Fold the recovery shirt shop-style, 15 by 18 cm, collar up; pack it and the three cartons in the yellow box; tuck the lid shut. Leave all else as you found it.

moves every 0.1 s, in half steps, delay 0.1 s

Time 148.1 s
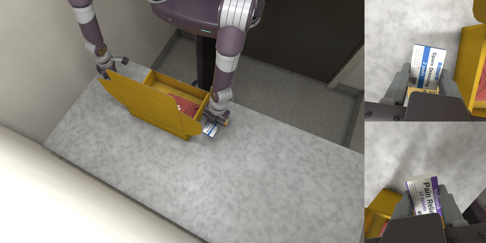C565 R408728412500600500486500599044e421604428 L518735351490599486418500557049e532614382

R561486486500526498500 L504480506500498500500
R565488483500526500500 L502482506500498500500
R565492479500528500500 L503484508500498500500
R562496475500528498500 L503484508500498500500
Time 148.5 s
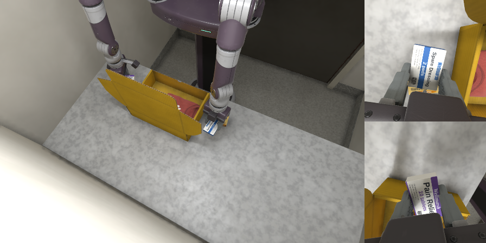C565 R422725409500600500507500600044e430601425 L519731352491599486417500556049e532610383

R560500474500526498500 L501484508500498500500
R560504472500524500500 L499484510500498500500
R562512469500522500500 L497482510500496500500
R564518469500522498500 L497482508
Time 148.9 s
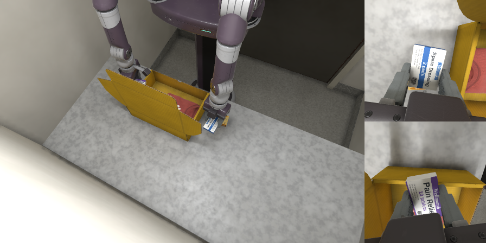C565 R435726402500600501527500596044e441601419 L519728353491598485416500554049e532606384

R556520474498524498500 L495484508500498500500
R545522479498522500500 L495486508
R527530488500516500500 L495488508500498500500
R514538495500510498500 L495490508500496500500
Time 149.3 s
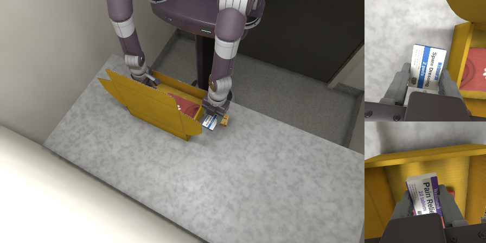C565 R446731397500600501542500591044e450605414 L517725355491598485415500553049e531603385

R506550500498506498500 L493492509
R504560502498504500500 L491494509
R504560500 L493494509
R504556500498502500500 L497494508502498502500
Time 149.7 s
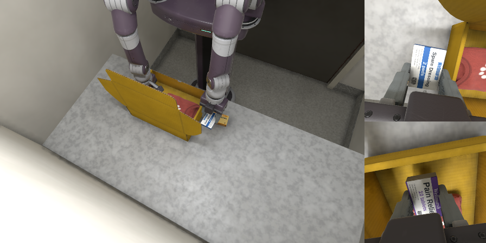C565 R448743396500600501547499588044e450615409 L516723356491598485414500551049e529601386

R502548502 L496496506
R500538502 L496496506
R498530502 L496496506
R498524502 L496496504
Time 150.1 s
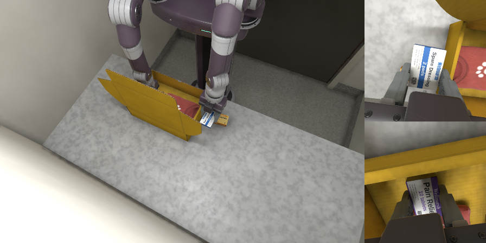C565 R448753396500600500547500588044e450626406 L515723357491599486414499551049e529600386

R500514502
R500506500 L498498502
R500502502
hold
